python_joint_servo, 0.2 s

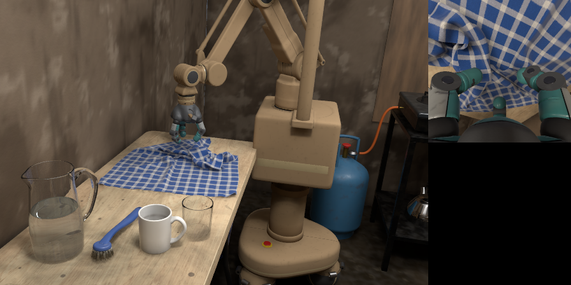R joints -50 41 144 -1 90 48, 380 407 107, 1 -1 -100, 100 3 1, 56, tips 0 -38 119, 33 19 120, -33 19 120. Torso joints 64. Camera -14 1713 592, 20 -91 -35, -97 -23 4
arm.servo_j([-0.865, 0.712, 2.510, -0.010, 1.569, 0.835])
arm.gripper.move(0.056)
arm.move_thumb(0.000, -0.038, 0.119)
arm.move_index(0.033, 0.019, 0.120)
arm.move_middle(-0.033, 0.019, 0.120)
torso.move(0.064)

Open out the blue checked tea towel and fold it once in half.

arm.servo_j([-0.892, 0.692, 2.530, -0.006, 1.572, 0.993])
